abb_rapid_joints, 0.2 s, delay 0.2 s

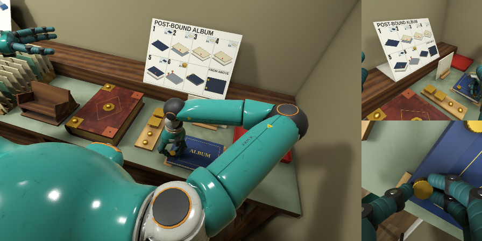R joints 100 61 -90 127 -92 73 -41, 355 -136 43, 1 -1 -100, 62 -79 1, 15, tips 0 -17 145, 12 15 146, -12 15 146. L joints 21 57 44 124 -69 68 -103, 402 303 384, 63 -77 -7, -77 -64 3, 126, tips 0 75 145, 12 -74 147, -12 -74 147. Torso joints 466. Base. Camera -59 -245 676, 68 14 -72, 28 -96 7
T_ROB_R: MoveAbsJ [99.8,61.3,-90.0,127.5,-91.6,73.2,-41.2], vmax, fine, tool0;
T_ROB_R: g_MoveTo 15.4;
T_ROB_R: Set_thumb [0.0,-17.4,144.9];
T_ROB_R: Set_index [11.5,15.1,146.1];
T_ROB_R: Set_middle [-11.5,15.0,146.5];
T_ROB_L: MoveAbsJ [21.5,56.6,44.1,123.6,-68.9,67.7,-103.0], vmax, fine, tool0;
T_ROB_L: g_MoveTo 126.1;
T_ROB_L: Set_thumb [0.0,75.1,145.4];
T_ROB_L: Set_index [11.5,-74.1,146.5];
T_ROB_L: Set_middle [-11.5,-74.1,146.5];
Set_torso [466.3];
Set_base [0.0,0.0,0.0];

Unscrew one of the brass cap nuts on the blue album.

T_ROB_R: MoveAbsJ [99.1,60.9,-90.1,127.1,-91.9,73.2,-93.2], vmax, fine, tool0;
T_ROB_R: g_MoveTo 0.7;
T_ROB_R: Set_thumb [0.0,-7.5,140.8];
T_ROB_R: Set_index [11.5,6.8,143.1];
T_ROB_R: Set_middle [-11.5,4.1,142.5];
T_ROB_L: MoveAbsJ [21.2,56.3,43.7,123.5,-69.1,67.8,-103.4], vmax, fine, tool0;
Set_torso [468.3];
Set_base [-0.1,0.0,0.0];
